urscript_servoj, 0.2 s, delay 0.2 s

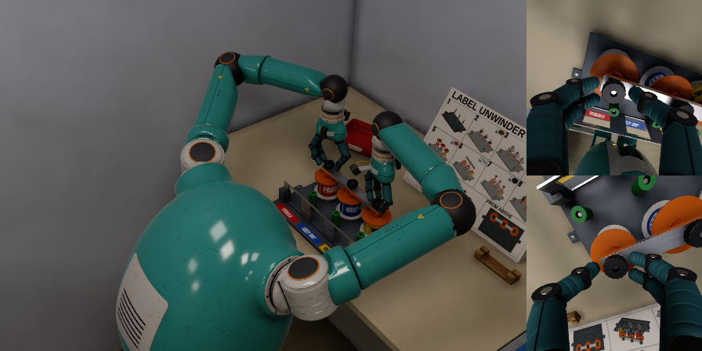R joints 125 42 -75 96 105 -92 10, 459 11 977, 0 1 -100, 30 96 1, 35, tips 0 -26 146, 12 25 147, -12 25 147. L joints 119 79 -77 115 -72 91 -8, 449 212 977, -1 0 -100, 33 -94 0, 35, tips 0 26 145, 12 -26 146, -12 -25 146. Torso joints 399. Base. Camera -437 -959 2104, 39 68 -63, 86 -51 -2
servoj([2.1800, 0.7256, -1.3128, 1.6733, 1.8304, -1.6019, 0.1660]) # right
rq_move(185) # right
set_thumb([0.000, -0.026, 0.146]) # right
set_index([0.012, 0.025, 0.147]) # right
set_middle([-0.012, 0.025, 0.147]) # right
servoj([2.0854, 1.3758, -1.3449, 2.0056, -1.2545, 1.5949, -0.1328]) # left
rq_move(185) # left
set_thumb([0.000, 0.026, 0.145]) # left
set_index([0.012, -0.026, 0.146]) # left
set_middle([-0.012, -0.025, 0.146]) # left
set_torso([0.399])
set_base([0.000, 0.000, 0.0000])

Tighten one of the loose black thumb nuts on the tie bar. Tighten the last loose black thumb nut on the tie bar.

servoj([2.1311, 0.7109, -1.2378, 1.6726, 1.7888, -1.6589, -0.7802]) # right
set_middle([-0.012, 0.025, 0.146]) # right
servoj([2.1579, 1.3844, -1.4305, 2.0062, -1.2335, 1.5623, 0.8216]) # left
set_thumb([0.000, 0.026, 0.146]) # left
set_index([0.012, -0.025, 0.146]) # left
